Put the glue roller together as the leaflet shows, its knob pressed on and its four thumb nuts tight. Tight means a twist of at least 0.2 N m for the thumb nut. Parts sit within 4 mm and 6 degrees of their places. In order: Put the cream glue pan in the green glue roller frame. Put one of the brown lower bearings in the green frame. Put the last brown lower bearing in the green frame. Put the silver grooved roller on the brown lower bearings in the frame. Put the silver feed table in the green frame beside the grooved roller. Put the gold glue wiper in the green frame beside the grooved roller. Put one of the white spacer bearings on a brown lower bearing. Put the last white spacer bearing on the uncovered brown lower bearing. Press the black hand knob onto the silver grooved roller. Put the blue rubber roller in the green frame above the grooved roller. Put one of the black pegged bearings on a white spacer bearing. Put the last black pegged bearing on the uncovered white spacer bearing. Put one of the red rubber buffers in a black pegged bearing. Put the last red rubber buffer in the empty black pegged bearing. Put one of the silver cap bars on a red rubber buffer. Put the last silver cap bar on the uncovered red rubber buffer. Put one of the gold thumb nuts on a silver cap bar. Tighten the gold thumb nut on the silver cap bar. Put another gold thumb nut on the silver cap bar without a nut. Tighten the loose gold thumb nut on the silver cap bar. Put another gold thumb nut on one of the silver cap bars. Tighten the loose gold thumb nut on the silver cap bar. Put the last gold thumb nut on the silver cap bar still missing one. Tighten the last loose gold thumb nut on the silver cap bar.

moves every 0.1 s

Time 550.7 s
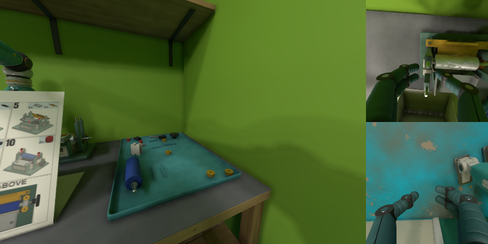C511 R521672135500600500458500591033t500474646i512524647m488524647e538541130 L344521364497600495590505543032t500526646i512476646m488476647e377453300 E546511

L511474503500498500500
L521475506500496500500
L533478512500492500500e503493500
L545483518501488500500e505495505
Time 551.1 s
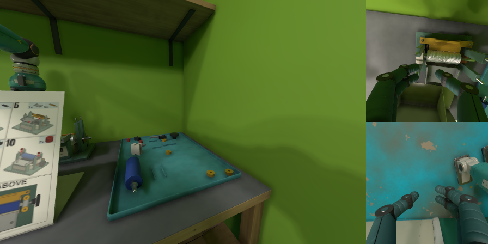C511 R521672135500600500458500591033t500474646i512524647m488524647e538541130 L353510367497600495587505548032t500526646i512476646m488476647e377449299 E546511

L554486522501486500500e508495510
L557489523501485500500e510495514
L558492521501485500500e511496516
L558495517501486499500e510499515
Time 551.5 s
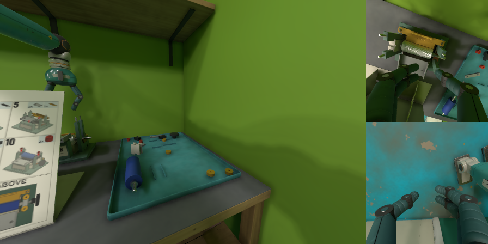C511 R522672135500600500458500591033t500474646i512524647m488524647e539541129 L377505377497600496575504566032t500526646i512476646m488476647e381447304 E546511

L559500513501485499500
L559506510501485500500
L559514506501485500500
L558519502501485499500
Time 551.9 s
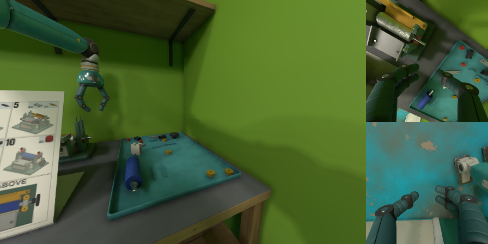C511 R521672134500600500458500591033t500474646i512524647m488524647e538541129 L403508382498600497558503581032t500526646i512476646m488476647e386446311 E546511

L557524499501485499500
L556529498501486499500
L555533496501486499500
L553533494501486499500
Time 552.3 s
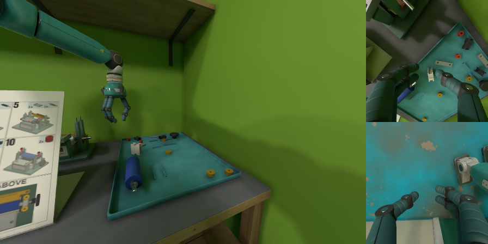C511 R521672135500600500458500591033t500474646i512524647m488524647e538541129 L427520381499600499540502592032t500526646i512476646m488476647e393446318 E546511

L546533493501487499500
L535533493500489499500
L523530495500493500500
L512525497
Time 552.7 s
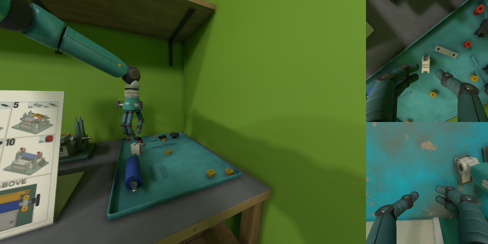C511 R521672134500600500458500591033t500474646i512524647m488524647e538541129 L443534378500600499525501597032t500526646i512476646m488476647e400449325 E546511

L505516499
L501507500
L500501500
hold
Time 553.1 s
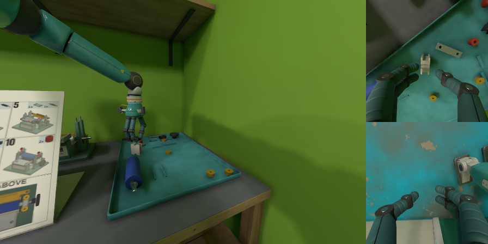C511 R521672135500600500458500591033t500474646i512524647m488524647e538541129 L445538378500600499525501597032t500526646i512476646m488476647e402449326 E546511

hold
L498506499501500499500
L496513498
L496515498
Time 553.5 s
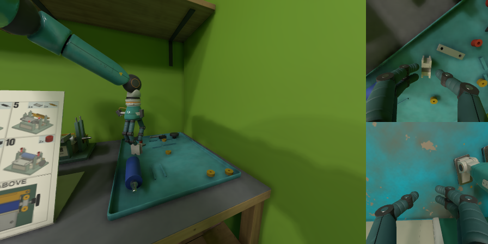C511 R521672134500600500458500591033t500474646i512524647m488524647e538541129 L444542378500600500525500597032t500526646i512476646m488476647e401450326 E546511

L498514498
L499513499
L500510500
hold
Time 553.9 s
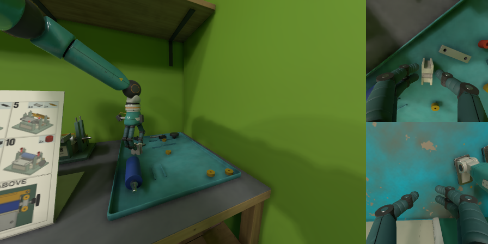C511 R521672134500600500458500591033t500474646i512524647m488524647e538541129 L443547377500600500525500597032t500526646i512476646m488476647e402451327 E546511

L500501500
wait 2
Lt500495500i500504501m500505500
hold
Lt500495500i500505500m500505500
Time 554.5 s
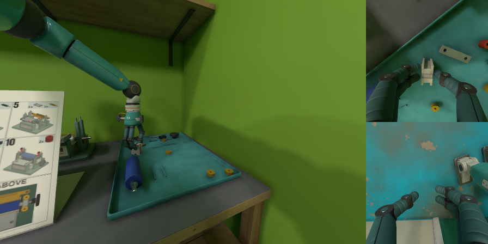C511 R521672135500600500458500591033t500474646i512524647m488524647e538541129 L443547377500600500525500597025t500521646i512479647m488480647e402451327 E546511

Lt500495500i500506500m500505500
Lt500495500i500506500m500505500
Lt500495500i500506500m500505500
Lt500494498i500505498m500504499
Lt500483492i500513494m500512495
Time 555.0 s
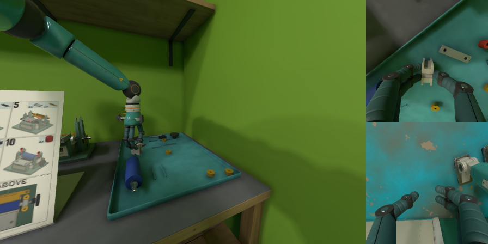C511 R521672135500600500458500591033t500474646i512524647m488524647e538541129 L443547377500600500525500597018t500518646i512484647m488483647e402451327 E546511

Lt500473485i500521490m500520490
Lt500471483i500523489m500523489
Lt500471484i500524489m500524489
Lt500472485
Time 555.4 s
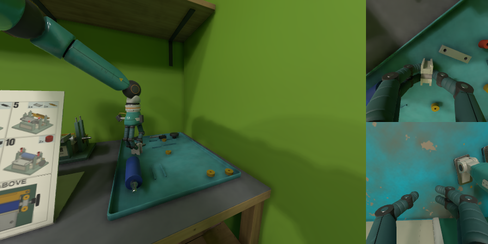C511 R521672135500600500458500591033t500474646i512524647m488524647e538541129 L443547377500600500525500597015t500516645i512484647m488484646e402451327 E546511

hold
hold
L500495500
L501486499
L500477499
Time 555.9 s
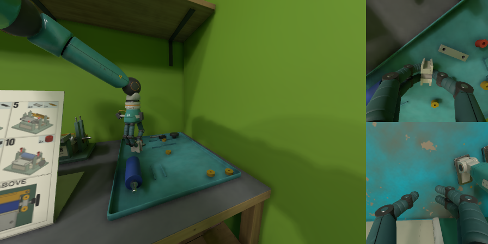C511 R521672134500600500458500591033t500474646i512524647m488524647e538541129 L443543377500600500525500597015t500516645i512484647m488484646e401450326 E546511

L497471499500501500500
L491468500500503500500
L482468501500506500500
L471468502500512500500
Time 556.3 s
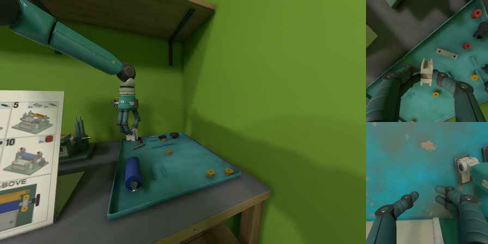C511 R521672134500600500458500591033t500474646i512524647m488524647e538541129 L438529377501600501532499595015t500516645i512484647m488484646e396447321 E546511

L458468503500518500500e478498479
L450468503500521500500
L448469504500522500500
L449469505499521501500
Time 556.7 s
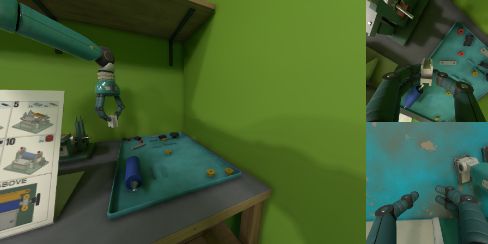C511 R521672135500600500458500591033t500474646i512524647m488524647e539541129 L416515379501600501559499581015t500516645i512484647m488484646e387446311 E546511

L451469506499521501500
L450472505500522500500
L446476505500522500500e493503492
L447481504500520501500
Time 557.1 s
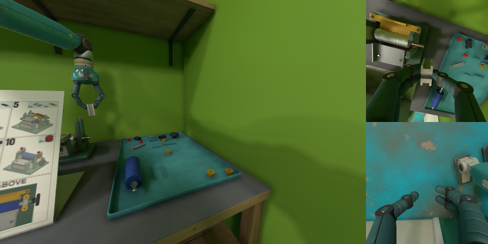C511 R522672135500600500458500591033t500474646i512524647m488524647e539541129 L394503381501600500581499558015t500516645i512484647m488484646e383446307 E546511

L453487503500517501500
L463495502500513501500
L478503502500508501500
L490505501
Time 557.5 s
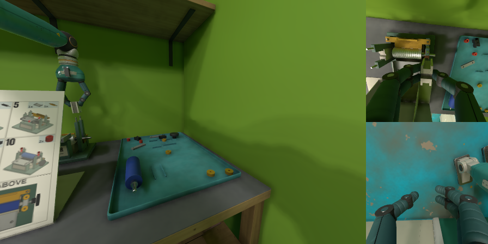C511 R521672134500600500458500591033t500474646i512524647m488524647e538541129 L380502381500600499590500544015t500516645i512484647m488484646e383446307 E546511

L497503500
L499501500
hold
hold
L502507502499500502500
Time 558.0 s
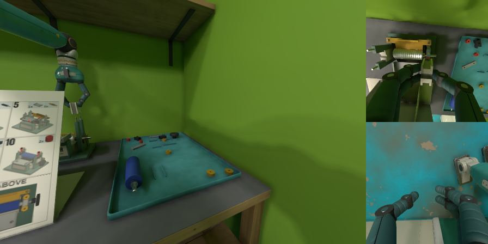C511 R521672135500600500458500591033t500474646i512524647m488524647e538541129 L379502381500600500590500544015t500516645i512484647m488484646e383446307 E546511

L503515503498500503500
L503518502498500503500
L501515500499500501500
L501509499
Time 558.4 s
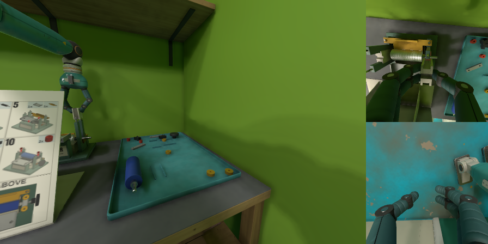C511 R521672134500600500458500591033t500474646i512524647m488524647e538541129 L380508382496600497590505544015t500516645i512484647m488484646e385447309 E546511

hold
L500500500
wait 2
L499501500
L499502501
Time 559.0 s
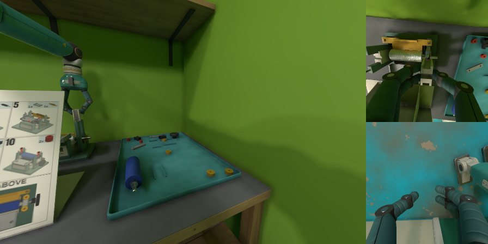C511 R521672135500600500458500591033t500474646i512524647m488524647e538541129 L380510382497600497590504544015t500516645i512484647m488484646e385447309 E546511

L499503501t500473486i500525488
L499504500
L500504500
L500503500
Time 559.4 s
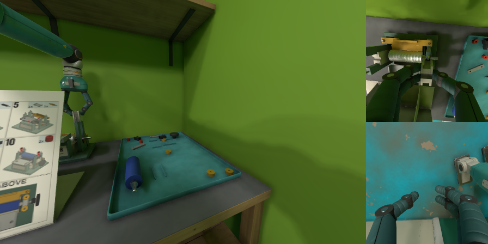C511 R521672134500600500458500591033t500474646i512524647m488524647e538541129 L380512382497600497590504544015t500516645i512484647m488484646e385447309 E546511

L501502500
hold
hold
hold
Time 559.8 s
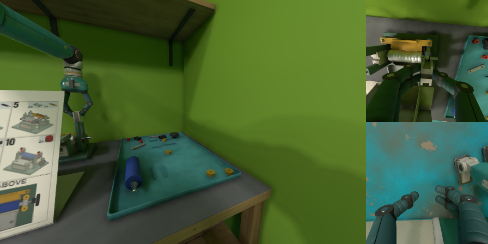C511 R521672135500600500458500591033t500474646i512524647m488524647e538541129 L380512382497600497590504544015t500516645i512484647m488484646e385447309 E546511

L499509500
L499518501
L499525501
L499528499
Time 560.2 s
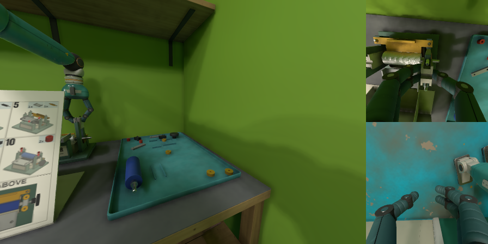C511 R521672135500600500458500591033t500474646i512524647m488524647e538541129 L380521382497600497590504544015t500516645i512484647m488484646e386447311 E546511

L500529499500499501500e502505504
L500526499
L500518499500500500500
L500510499
